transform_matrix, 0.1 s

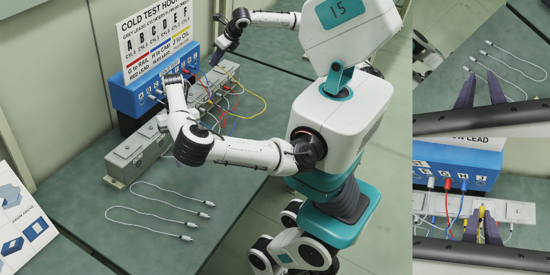R 642 -133 240, 45 3 -89, 7 -100 0, 13. L 371 347 201, -32 19 -93, 50 87 0, 27. Base. Camera -230 967 1103, 47 -57 -68, -76 -65 1
right matrix: 0.891 0.070 0.449 0.642 0.064 -0.998 0.027 -0.133 0.450 0.005 -0.893 0.240; gripper: 0.013
left matrix: -0.806 0.497 -0.322 0.371 0.460 0.868 0.188 0.347 0.373 0.003 -0.928 0.201; gripper: 0.027
base: 0.000 0.000 0.000

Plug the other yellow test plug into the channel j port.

right matrix: 0.882 0.106 0.459 0.676 0.096 -0.994 0.045 -0.121 0.461 0.004 -0.887 0.228; gripper: 0.000
left matrix: -0.805 0.497 -0.323 0.371 0.460 0.868 0.187 0.347 0.373 0.002 -0.928 0.201
